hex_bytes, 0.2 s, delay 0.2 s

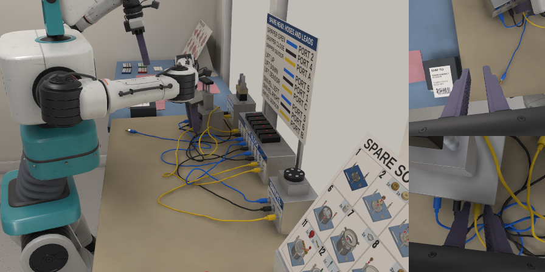R -34 609 1354, 11 98 18, 44 12 -89, 23. L -219 397 1491, 19 98 3, 17 0 -98, 23. Base. Camera 1497, 0 43 90, 100 -1 0

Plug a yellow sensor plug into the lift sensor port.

7F081171D800800800D16800800800800800800D1D800800800
